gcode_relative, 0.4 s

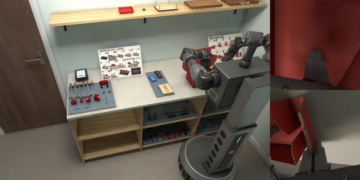R 487 -257 915, -13 35 -93, -4 -94 -35, 2. L 494 -75 831, 0 -17 -99, 100 -4 1, 0. Base. Camera -801 983 2037, 72 -20 -66, -27 -96 0

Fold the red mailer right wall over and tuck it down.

T1 G91 G1 X0.0 Y0.0 Z0.0 A0.0 B0.0 C0.0 S0.1
T2 G91 G1 X1.1 Y39.2 Z-6.7 A1.3 B0.1 C0.0 S0.1
